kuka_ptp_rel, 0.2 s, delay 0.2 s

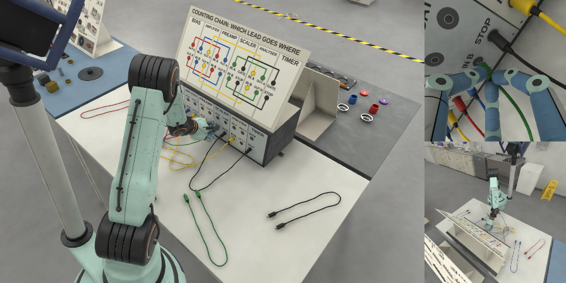R joints -32 32 117 57 -30 147, 526 231 65, 71 -1 -71, -71 -1 -71, 8, tips 0 -21 147, 8 -1 142, -8 -1 142. Torso joints 280. Base. Camera -130 -355 925, 52 46 -72, 66 -75 0

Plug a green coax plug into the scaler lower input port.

PTP_REL {A1 0.50, A2 0.36, A3 -1.11, A4 0.49, A5 0.65, A6 -1.05}
GRIP(9.3)
